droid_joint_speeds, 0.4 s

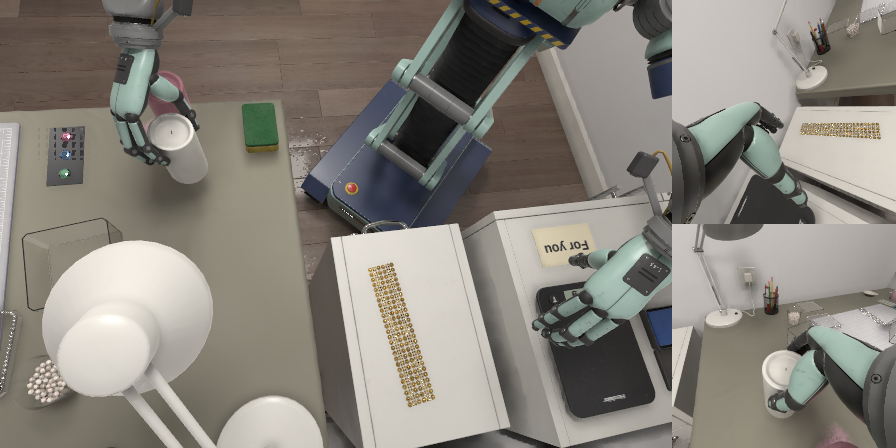R joints 77 50 -67 72 93 -55 23, 696 -277 150, -3 50 -87, 100 7 0, 58, tips 15 11 124, 21 83 125, 4 85 125, -13 80 122. L joints 56 50 -26 112 54 -102 34, 555 314 215, 0 0 -100, -100 0 0, 96, tips 15 12 123, 21 -106 124, 4 -106 125, -13 -107 122. Torso joints 280. Camera 849 45 718, -33 -7 -94, -58 80 14

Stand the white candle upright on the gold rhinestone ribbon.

[0.14, -0.25, -0.23, 0.23, -0.32, 0.11, 0.61, 0.55, 0.000, 0.000, 0.000, 0.000, 0.000, 0.000, 0.000, 0.000, 0.000, 0.000, 0.000, 0.000, 0.00, 0.00, 0.00, 0.00, 0.00, 0.00, 0.00, 0.00, 0.000, 0.000, 0.000, 0.000, 0.000, 0.000, 0.000, 0.000, 0.000, 0.000, 0.000, 0.000, 0.000]
